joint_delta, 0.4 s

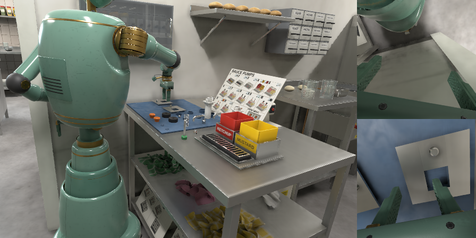R joints 81 4 -93 47 109 -92 102, 577 -59 888, 0 0 -100, 50 87 0, 52. L joints -50 -6 7 125 25 -81 45, 70 263 711, 1 2 -100, -53 85 1, 110. Torso joints 369. Base. Camera -723 -926 1271, 82 48 -32, 52 -85 5

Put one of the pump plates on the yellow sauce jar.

R476484500463477528471499 B500500500
